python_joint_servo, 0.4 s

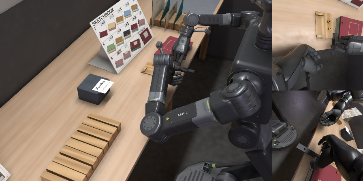R joints 34 68 -38 109 103 -72 -63, 366 -278 43, 4 0 -100, 2 100 0, 45, tips 16 5 122, 15 87 122, 6 44 74, -10 40 66, -21 39 60. L joints 53 15 -63 106 71 -78 112, 321 -135 89, -57 -73 -38, -57 1 82, 18, tips 15 -30 125, 21 -64 126, 4 -63 126, -12 -64 122, -27 -66 109. Torso joints 314. Base. Camera 5 1027 1016, 33 -68 -66, -90 -43 0
right.servo_j([0.598, 1.185, -0.664, 1.899, 1.794, -1.261, -1.093])
right.gripper.move(0.045)
right.move_thumb(0.016, 0.005, 0.122)
right.move_index(0.015, 0.087, 0.122)
right.move_middle(0.006, 0.044, 0.074)
right.move_ring(-0.010, 0.040, 0.066)
right.move_little(-0.021, 0.039, 0.060)
left.servo_j([0.930, 0.267, -1.105, 1.855, 1.247, -1.355, 1.948])
left.gripper.move(0.018)
left.move_thumb(0.015, -0.030, 0.125)
left.move_index(0.021, -0.064, 0.126)
left.move_middle(0.004, -0.063, 0.126)
left.move_ring(-0.012, -0.064, 0.122)
left.move_little(-0.027, -0.066, 0.109)
torso.move(0.314)
base.move(0.000, 0.000, 0.000)

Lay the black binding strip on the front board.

right.servo_j([0.546, 1.188, -0.672, 1.900, 1.767, -1.203, -1.157])
right.gripper.move(0.019)
right.move_thumb(0.017, 0.025, 0.106)
right.move_index(0.017, 0.070, 0.107)
right.move_middle(0.006, 0.043, 0.075)
left.move_index(0.021, -0.063, 0.126)
left.move_middle(0.004, -0.064, 0.126)
